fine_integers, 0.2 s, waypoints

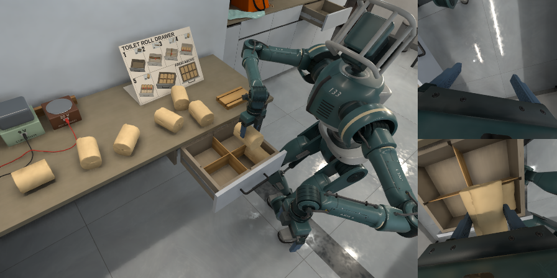R 393 -4 883, 0 0 -100, -88 -48 0, 66. L 370 459 874, 0 0 -100, 0 100 0, 110. Base. Camera 742 817 1727, -14 -68 -72, -99 13 7
39295,-441,88302,27000,-16045,13,6607,36963,45941,87429,6,-31412,-13,11000,0,0,0

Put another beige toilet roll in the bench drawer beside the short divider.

38855,1976,86544,27188,-15701,10,6471,36965,45930,87436,5,-31415,1,11000,-10,20,-2
